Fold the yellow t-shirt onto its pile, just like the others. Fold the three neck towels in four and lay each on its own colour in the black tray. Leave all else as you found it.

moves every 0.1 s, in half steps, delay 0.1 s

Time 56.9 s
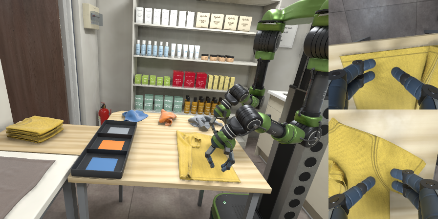C520 R586614497500600500600500508025t500478645i512520647m488521647e658584558 L566617418500600500402500520026t500522645i512479647m488479647e660584442

R568518500500476500500 L587506502
R553522500500486500500 L564512502
R540526501 L544518501
R532528502 L532522502
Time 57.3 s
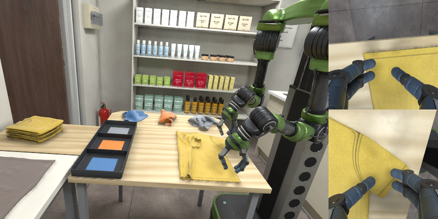C520 R597617497500600500598500520025t500478645i512520647m488521647e663582567 L579618418500600499402500517026t500522645i512479647m488479647e672582448

R530528500 L527522501
R529526502 L524520501
R522518501 L517514501
R513510503
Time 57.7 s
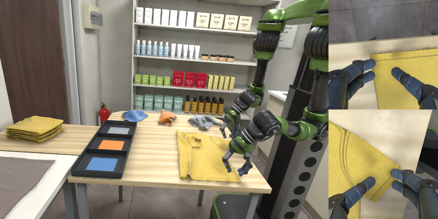C520 R601621497500600500598500521025t500478645i512520647m488521647e664581571 L583621418500600500402500517026t500522645i512479647m488479647e677581451

R506504502 L504504501
hold
hold
hold
hold
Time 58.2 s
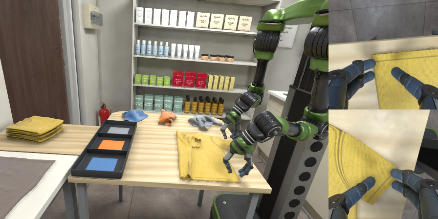C520 R602622497500600500598500521025t500478645i512520647m488521647e664581573 L584622418500600499402500517026t500522645i512479647m488479647e678580452

hold
R501500498
R500500497
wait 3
R503506500
R503512500 L503500500
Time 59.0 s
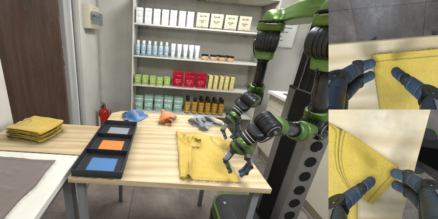C520 R602622497500600500598500521025t500478645i512520647m488521647e664581573 L584622418500600499402500517026t500522645i512479647m488479647e678580452

R503512502
R502508501
hold
L500500500
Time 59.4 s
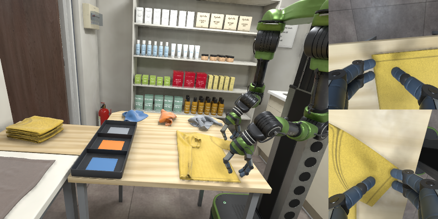C520 R602624497500600500598500521025t500478645i512520647m488521647e664581573 L584622418500600499402500517026t500522645i512479647m488479647e678580452

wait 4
L500500500
hold
hold
R497500500t500505500i500495500m500495500 L497500500t500496500i500505500m500505500
R494500498 L492500501
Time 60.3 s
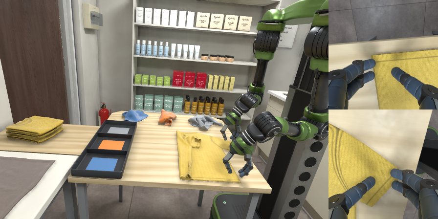C520 R602624497500600500598500521025t500478645i512520647m488521647e664581573 L584622418500600499402500517026t500522645i512479647m488479647e678580452

R490498497t500505500i500495500m500495500 L489500501t500496500i500505500m500505500
R488498496t500505500i500495500m500495500 L489500501t500496500i500505500m500505500
R487498497t500505500i500495500m500495500 L489498501t500496500i500505500m500505500
R487500497t500505500i500495500m500495500 L489498501t500496500i500505500m500505500
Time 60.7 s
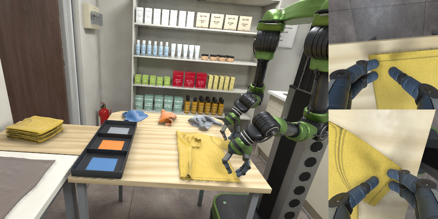C520 R601624496500600500598500521012t500485645i512514647m488515647e664581572 L582622418500600499402500517014t500517645i512485647m488485647e677581451

R488500499t500505500i500495500m500495500 L490498503t500496500i500505500m500505500
Rt500505500i500495500m500495500 Lt500496500i500505500m500505500
Rt500505500i500495500m500495500 Lt500496500i500505500m500505500
R500498500t500505500i500495500m500494500 Lt500496500i500506500m500505500
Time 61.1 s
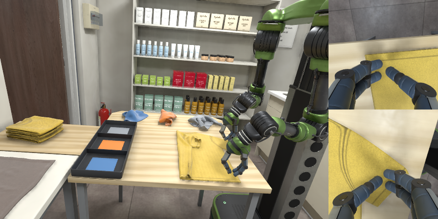C520 R599624496500600500598500521001t500491646i512508647m488509647e664582570 L580622418500600499402500517004t500512645i512491647m488491647e676581450

Rt500503499i500497499m500497499 Lt500496501m500504500
Rt500506497i500495498m500495498 Lt500496501
Rt500507497i500494498m500495498 Lt500499499i500502499m500502499
Ri500495498m500495498 L500500500t500496498i500503499m500504499
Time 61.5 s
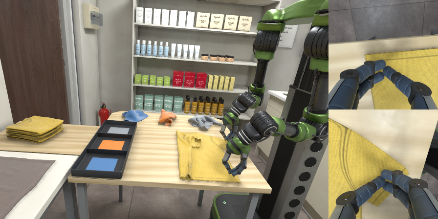C520 R599624496500600500598500521000t500496644i512504646m488504646e664582570 L580622418500600499402500517000t500507646i512496647m488496647e676581450

R497500500t500505498 L496500499t500495497i500504498m500505498 B498500500
R490500500 L491500498t500494498i500505498m500505498 B495500500
R486500499 L486498499t500494498 B492500500
R480498500 L480498500t500495498 B490500500
R474498500 L474498500 B488500500
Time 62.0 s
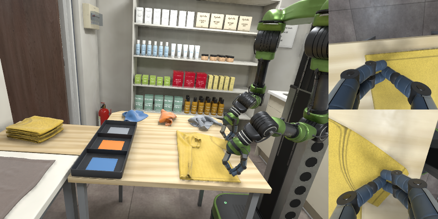C520 R599624496500600500598500521000t500496645i512504646m488504646e665582569 L581622418500600499402500517000t500506645i512497646m488497646e676582449

R469500501 L467498500t500496498i500503498m500503498 B487500500
R464500500 L464498500 B486500500
R461500498 L462498501i500504498 B485500500
R460498499 L460500499m500504499 B484500500
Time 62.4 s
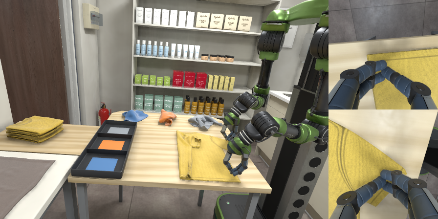C520 R600624496500600500598500521000t500496645i512504646m488504646e670582566 L581622418500600499402500517000t500505645i512497646m488497646e677583447

R462498501 L462498501 B485500500
R464498500 L464500500 B486500500
R466500499 L466498499m500504498 B487500500
R470500500 L470500500t500495498 B489500500
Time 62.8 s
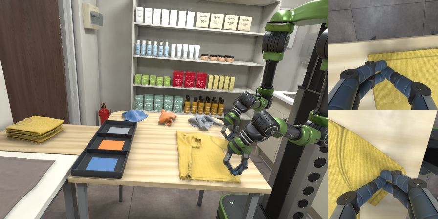C520 R600624496500600500598500521000t500496645i512504646m488504646e674583562 L582622418500600499402500517000t500506645i512497646m488497646e678584444

R474500500 L474498500 B492500500
R482500501 L482498501 B494500500
R487500500 L487500500
R494498501
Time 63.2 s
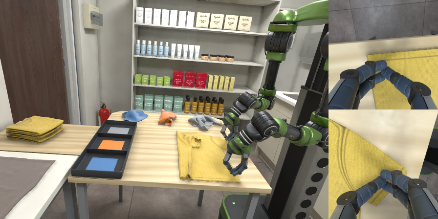C520 R600624496500600500598500521000t500496645i512504646m488504646e677584560 L581622418500600499402500517000t500505645i512497646m488498646e678584443

hold
hold
hold
hold
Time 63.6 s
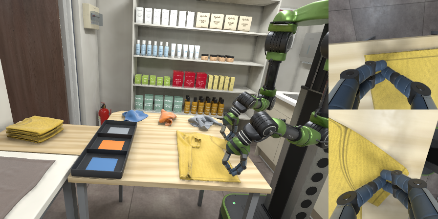C520 R599624496500600500598500521000t500496645i512504646m488504646e676584559 L580622418500600499402500517000t500505645i512497646m488498646e678584443

R510500503 L513502500t500496498i500503499
R516500505t500499499i500501499m500501499 L520504500t500501499i500498499m500498499
R524500506t500489500i500510500m500510500 L527508498t500510501i500489501m500489501
R526500505t500483501i500514500m500515500 L527510498t500516501i500483501m500483501
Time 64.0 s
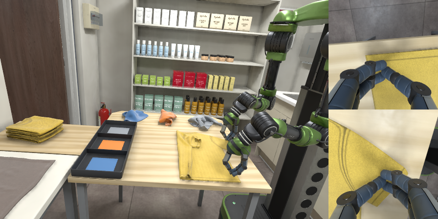C520 R600624496500600500598500521000t500496644i512504646m488504646e677584560 L581623418500600499402500517000t500506644i512497646m488497646e679584443

R520508503t500485501i500515501m500515501 L521516499i500485501m500484501
R513516503t500491501 L514522498
R507518500 L508522499
R503518500 L504520498i500498500
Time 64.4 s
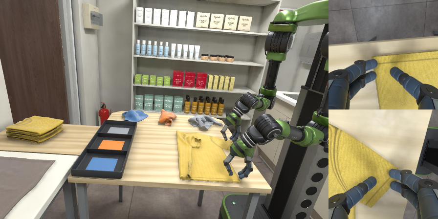C520 R603625497500600500598500521023t500479645i512519646m488519646e679583562 L585625418500600499402500517023t500521645i512481647m488481647e682584444

R502514501 L502514501
R502512501 L500512503
hold
R503504502
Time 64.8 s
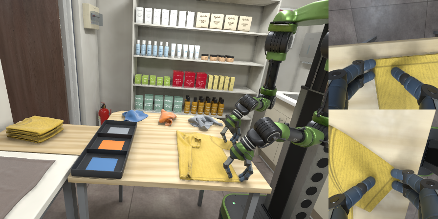C520 R603628497500600500598500521026t500478646i512521647m488521647e679583562 L585628418500600499402500517026t500522645i512479647m488479647e682584445

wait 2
Lt500501500
hold
Rt500504500i500496500m500496500 Lt500497501i500504500m500504500
R497502500t500505500i500495500 L499502502i500505500m500505500
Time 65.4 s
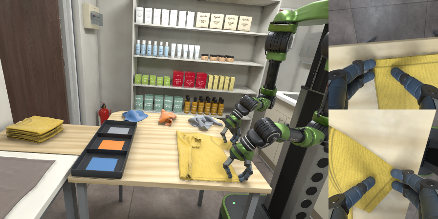C520 R603628497500600500598500521026t500478646i512521647m488521646e679583563 L585628418500600499401500517025t500522645i512479646m488479647e683584445

R493504500t500505500i500495500m500496500 L495504504t500496500m500505500
R490504497t500505500i500495500m500496500 L490506503t500494500i500505500m500505500
R488504496t500505500i500495500m500496500 L490506503i500505500m500505500
R487506497t500505500i500495500m500496500 L489506501t500495500i500505500m500505500
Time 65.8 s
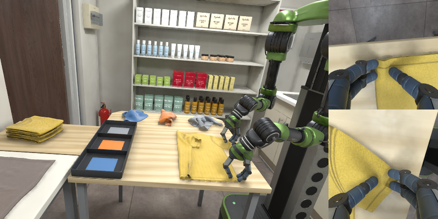C520 R602628497500600500598500521015t500484645i512516647m488516646e679583562 L584628418499600499401500517016t500517645i512484646m488484647e682584444

R487506497t500505500i500495500m500496500 L490506503t500495500i500505500m500506500
R488506499t500504500i500495500m500496500 Lt500496500i500505500m500506500
Rt500504501i500495500 Lt500496500i500505500m500506499
Rt500503501i500495500m500497501 Lt500496500i500505500m500506499
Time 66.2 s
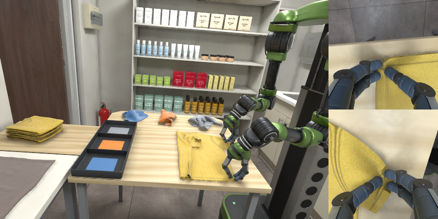C520 R600628496500600500598500521002t500491645i512510646m488512646e678584560 L582628418499600499401500517003t500510645i512490646m488490647e680584444

Rt500503501i500495500m500497501 Li500505500m500506499
Rt500504501i500495500m500496501 Lt500501501i500505500m500505500
R502506501t500505500i500494499m500495500 Li500506500m500506500
Rt500500499i500498499m500494500 Lt500501500i500506499m500506499
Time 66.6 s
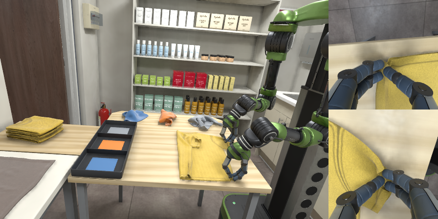C520 R599628496500600500598500521000t500494646i512507648m488509647e677584560 L582628418499600499401500517000t500509645i512494647m488494647e680584443

Rt500500499m500493499 Lt500496499i500503498m500504498
Rt500503499i500496499m500498499 Lt500492497i500505497m500505497
Rt500508498i500494498m500496498 Lt500491497i500506497m500506497
Rt500510496i500492497m500494497 L500506500
hold
